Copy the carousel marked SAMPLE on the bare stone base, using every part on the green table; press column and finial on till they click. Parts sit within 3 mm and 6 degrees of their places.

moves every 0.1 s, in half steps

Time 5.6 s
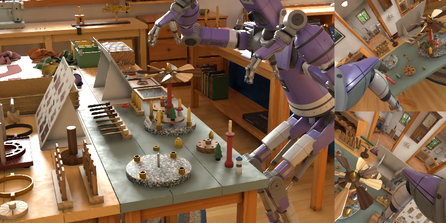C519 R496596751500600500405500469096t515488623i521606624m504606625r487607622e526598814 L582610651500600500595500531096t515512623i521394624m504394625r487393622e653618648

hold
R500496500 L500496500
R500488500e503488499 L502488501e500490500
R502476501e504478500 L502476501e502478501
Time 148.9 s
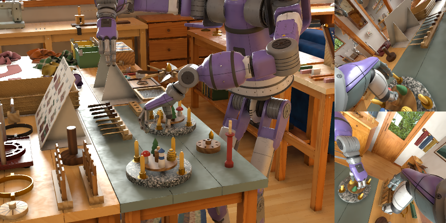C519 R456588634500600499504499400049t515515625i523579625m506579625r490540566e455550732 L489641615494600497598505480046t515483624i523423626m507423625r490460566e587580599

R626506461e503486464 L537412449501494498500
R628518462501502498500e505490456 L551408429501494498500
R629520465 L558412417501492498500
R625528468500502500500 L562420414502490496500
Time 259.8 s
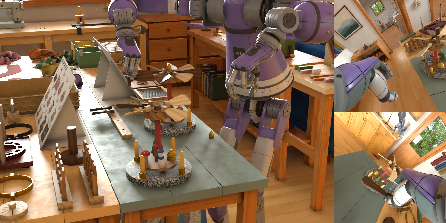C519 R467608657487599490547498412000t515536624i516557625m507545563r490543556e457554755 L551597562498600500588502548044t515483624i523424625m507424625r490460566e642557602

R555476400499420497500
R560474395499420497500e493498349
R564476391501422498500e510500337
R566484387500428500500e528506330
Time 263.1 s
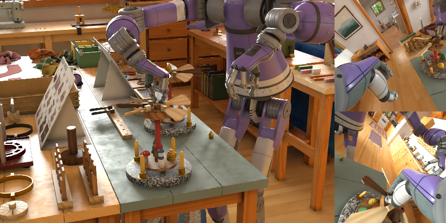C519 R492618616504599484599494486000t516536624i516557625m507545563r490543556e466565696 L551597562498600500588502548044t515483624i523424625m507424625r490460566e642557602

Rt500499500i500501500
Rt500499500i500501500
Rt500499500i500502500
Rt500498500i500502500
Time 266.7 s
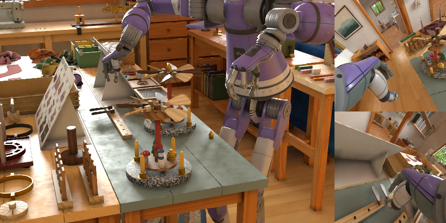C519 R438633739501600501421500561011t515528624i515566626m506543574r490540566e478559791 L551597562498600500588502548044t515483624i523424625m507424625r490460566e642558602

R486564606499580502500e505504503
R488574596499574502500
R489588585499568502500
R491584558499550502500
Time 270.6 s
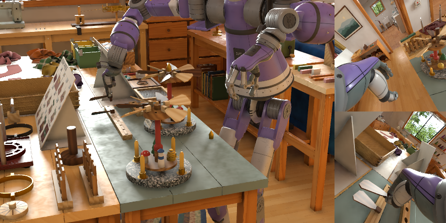C519 R433650749499600500456500590000t515536624i516556625m506544566r490541557e471561782 L551597562498600500588502548044t515483624i523424625m507424625r490460566e642558602

R521426397501446503500
R523432389501438503500i505475488m500501497r500501499
R524436387500434500500
R527438385498428499500
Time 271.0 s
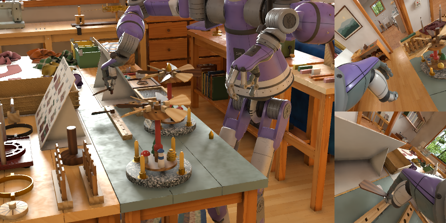C519 R438636726498600500421499562000t515536624i516556625m506545563r490542556e469560781 L551597562498600500588502548044t515483624i523424625m507424625r490460566e642558602

R529438386497424501500
R533442385499422502500
R535446386499422502500
R538448385497418501500
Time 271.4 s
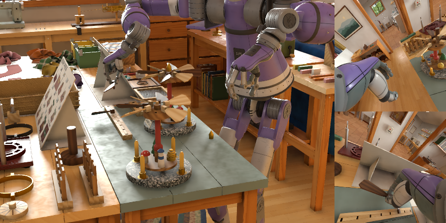C519 R445624702498600498401498510000t515536624i516556625m506545563r490542556e466559775 L551597562498600500588502548044t515483624i523424625m507424625r490460566e642558602

R541450387496418500500e485484471
R545454389496418500500e484482464
R548456388498420499500e479486459
R552464388498422499500e477490450
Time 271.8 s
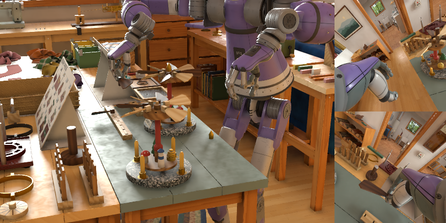C519 R455614679499600496412498453000t515536624i516556625m506545563r490542556e462557768 L551597562498600500588502548044t515483624i523424625m507424625r490460566e642557602

R556462385496422498500
R559466388496426498500
R560470389497430497500
R563474388497434497500
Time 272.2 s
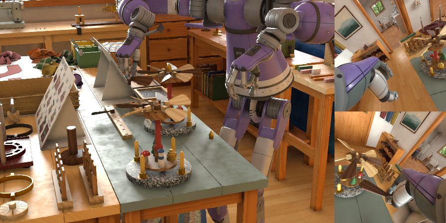C519 R467608656502600496447498415000t515536624i516556625m506545563r490542556e457554753 L551597562498600500588502548044t515483624i523424625m507424625r490460566e642557602

R565476384497438497500e486480403
R568480386496444498500e492480393
R569482389496454498500e500482392
R574488389499470497500
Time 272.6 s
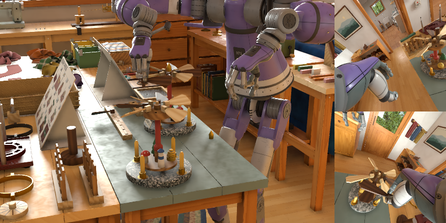C519 R482603632504600496483497402000t515536624i516556625m506545563r490542556e455550731 L551597562498600500588502548044t515483624i523424625m507424625r490460566e642557602

R573490391499488497500
R575500391499496497500
R570510396498500499500e538500385
R555524420
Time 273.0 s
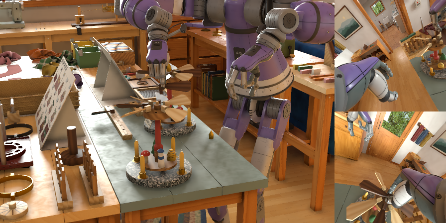C519 R497604611505600496487497401000t515536624i516557625m506545563r490542556e461550706 L551597562498600500588502548044t515483624i523424625m507424625r490460566e642557602

R538534443t505524490r499501499
R518542471
R506536487
R499522497
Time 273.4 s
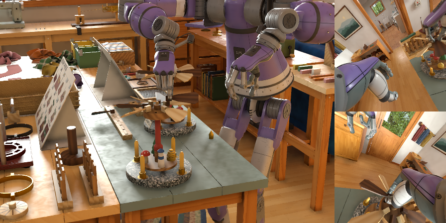C519 R501611605505600496486497401000t515536624i516556625m506545563r489543555e465554697 L551597562498600500588502548044t515483624i523424625m507424625r490460566e642557602

hold
hold
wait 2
R500502500
R500504500499504502500
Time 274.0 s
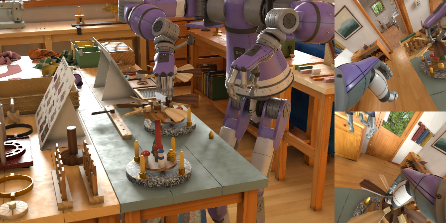C519 R501612605505600496486496401000t515536624i516556625m506545563r489543555e465554697 L551597562498600500588502548044t515483624i523424625m507424625r490460566e642557602

R500508500
R500508500
R500506500
R500506500
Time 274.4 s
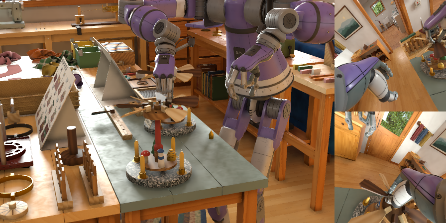C519 R501613605505600495484496401000t515536624i516556625m506545563r489543555e465555697 L551597562498600500588502548044t515483624i523424625m507424625r490460566e642557602

R500506500
R500506500
R500508500
R500510500
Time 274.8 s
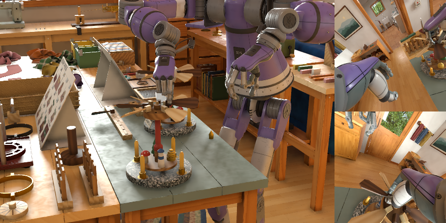C519 R501615605505600495484496401000t515536624i516556625m506545563r489543555e465556697 L551597562498600500588502548044t515483624i523424625m507424625r490460566e642557602

R500512500
R500512500
R500512500
R500510500
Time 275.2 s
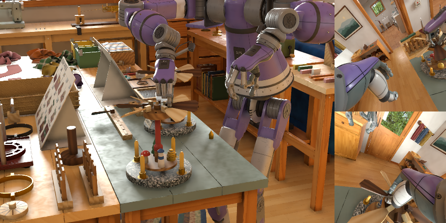C519 R501617605505600495484496401000t515536624i516556625m506545563r489543555e465558697 L551597562498600500588502548044t515483624i523424625m507424625r490460566e642557602

R500508500
hold
hold
hold
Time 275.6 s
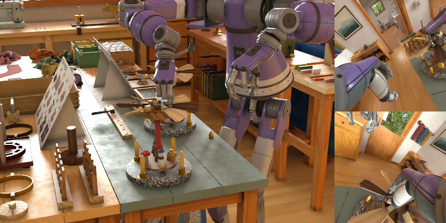C519 R501618605505600495484496401000t515536624i516556625m506545563r489543555e465558697 L551597562498600500588502548044t515483624i523424625m507424625r490460566e642557602

Rt502513496i502487495
R500502500500502500500t500499500i500499500
Ri500501500
Rt500499500i500502500
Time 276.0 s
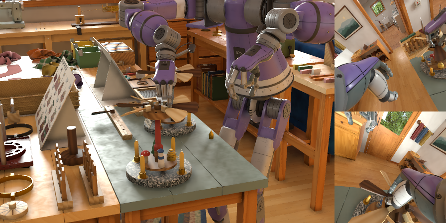C519 R501618605505600495483496401003t515534624i516558625m506545563r489543555e465558696 L551597562498600500588502548044t515483624i523424625m507424625r490460566e642557602

Rt500499500i500502500
Rt500498500i499502500
Rt500494500i499506500m500499504r500498504
R500488500t500495500r501497506
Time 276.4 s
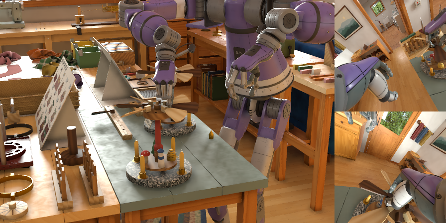C519 R501618605505600495483496401009t515530624i515562625m506545565r489542557e465558696 L551597562498600500588502548044t515483624i523424625m507424625r490460566e642557602

R500474500m500499507r501498508e497478501
R498460504i500502500m500500505
R496454509m500501504r500500504
R485450533500510500500m500500502
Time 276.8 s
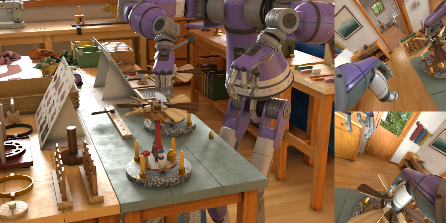C519 R500610606504600495483496402012t515528624i515566625m506544570r490540565e464554698 L552597562498600500588502548044t515483624i523424625m507424625r490460566e642557602

R471462566500524500500m500500502r500500502
R460478596500536500500m500500502e469480576
R454496613502544501500m500500502
R448510621502552501500m500500502
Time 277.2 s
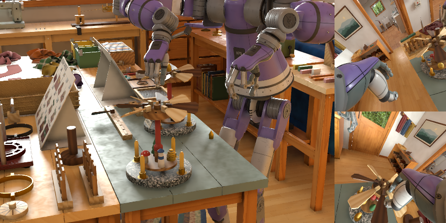C519 R491606626503600494457495410012t515528624i515566625m506544573r490541566e459550712 L551597562498600500588502548044t515483624i523424625m507424625r490460566e642557602

R447520619503556499500
R445526618504560500500e487510576
R444530615504564500500e490510568
R442532614504568502500e494514565
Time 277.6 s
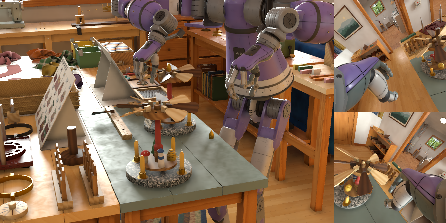C519 R480611651501600494423497437012t515528624i515566625m506544574r490541566e455552729 L551597562498600500588502548044t515483624i523424625m507424625r490460566e642557602

R440536615504570500500e498524565
R437534612504572500500e502518563
R437542612504574500500e503520561
R439540608504574500500e505522560
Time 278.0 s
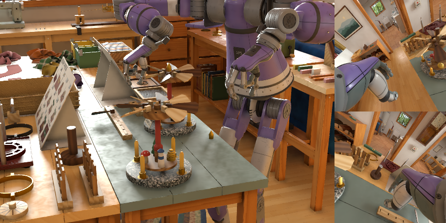C519 R467618674499600496402498483012t515528624i515566625m506544574r490541566e455557743 L551597562498600500588502548044t515483624i523424625m507424625r490460566e642557602

R440540611503576499500e510518560
R443542613503574499500
R446544616503574499500
R449542615503572499500
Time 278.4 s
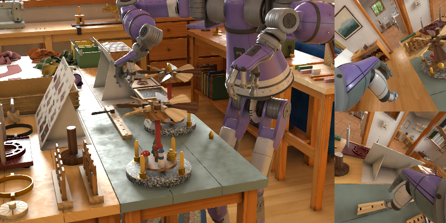C519 R455627697498600498406499535012t515528624i515566625m506544574r490541566e458560757 L551597562498600500588502548044t515483624i523424625m507424625r490460566e642557602

R452544617503572499500
R458544619503568499500
R461544621503564499500
R466546616503558499500
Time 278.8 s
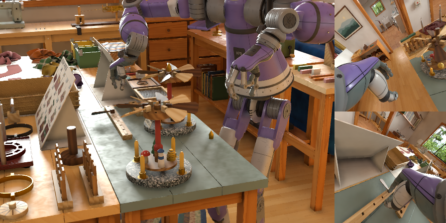C519 R446636722499600499433499575012t515528624i515566625m506544574r490541566e464562771 L551597562498600500588502548044t515483624i523424625m507424625r490460566e642557602

R469552618501556498500
R473560606500550500500
R474570598500546500500
R482570573500534500500
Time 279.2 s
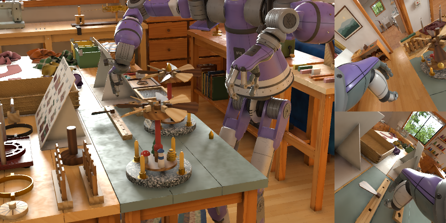C519 R441649744499600500463500593012t515528624i515566625m506544574r490541566e469561780 L551597562498600500588502548044t515483624i523424625m507424625r490460566e642557602

R490564546501522498500
R495552520500510500500
R497542507
R499526502
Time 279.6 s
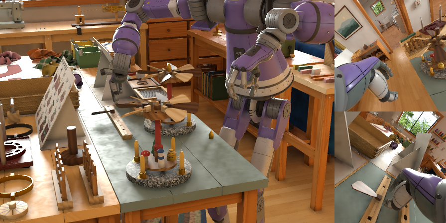C519 R440660748500600500470500595012t515528624i515566625m506544574r490541566e467564777 L551597562498600500588502548044t515483624i523424625m507424625r490460566e642557602

hold
hold
hold
hold
R488508497t500498500i500502500e490496484
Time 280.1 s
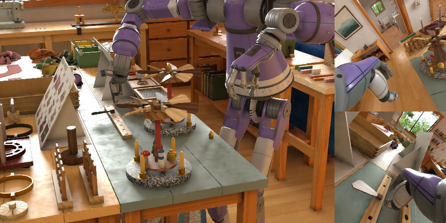C519 R440661748500600500470500595012t515528624i515566625m506544574r490541566e467564777 L551597562498600500588502548044t515483624i523424625m507424625r490460566e642557602

R479516493500502500500e487504476
R474524490
R483532494501502498500
R488530497
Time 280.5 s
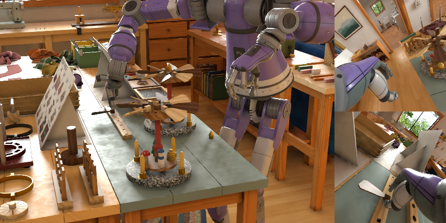C519 R435666746500600500471500596015t515526624i515568625m506544574r490541566e464566772 L551597562498600500588502548044t515483624i523424625m507424625r490460566e642557602

R496524500
R500514500
hold
R500500500
hold
Rt500502500i499498500
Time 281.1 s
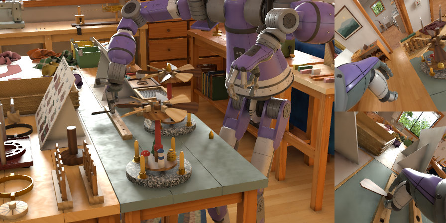C519 R435669746500600500471500596015t515526624i515568625m506544574r490541566e464568770 L551597562498600500588502548044t515483624i523424625m507424625r490460566e642557602

Rt500508500i500492500
Rt500505500i500495500
Rt501508498i501492498m500499499r500500499
Rt500500501i500498500m500499501r500499500
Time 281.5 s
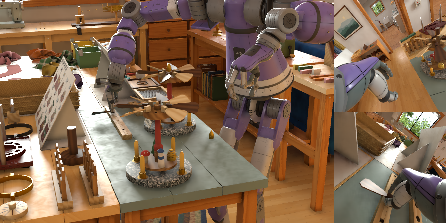C519 R435669746500600500471500596005t515532624i516561625m506544574r490541566e464568770 L551597562498600500588502548044t515483624i523424625m507424625r490460566e642557602

Rt500502501i500497501
Ri500498501
Rt500503500
Rt501512496i502488496m500500498r500501499
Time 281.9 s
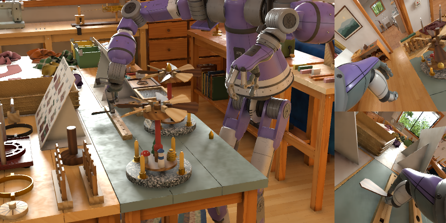C519 R435669746500600500471500596003t515533625i516559626m506543575r490540566e464568770 L551597562498600500588502548044t515483624i523424625m507424625r490460566e642557602

Rt502521492i504480491m500500497r500500497
Rt503527488i505473487m500500497
Rm500500497r500500497
Rt503526489m500500497r500500497
